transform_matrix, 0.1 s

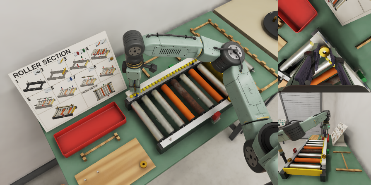R 729 197 995, 0 0 -100, 76 -65 0, 26. Base. Camera 236 486 1815, 46 -29 -84, -55 -84 -2
matrix: 0.648 0.761 -0.003 0.729 0.761 -0.648 0.001 0.197 -0.001 -0.003 -1.000 0.995; gripper: 0.026
base: 0.000 0.000 0.000

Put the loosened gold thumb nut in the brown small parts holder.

matrix: 0.283 0.959 0.000 0.729 0.959 -0.283 0.008 0.199 0.007 -0.003 -1.000 0.997; gripper: 0.016
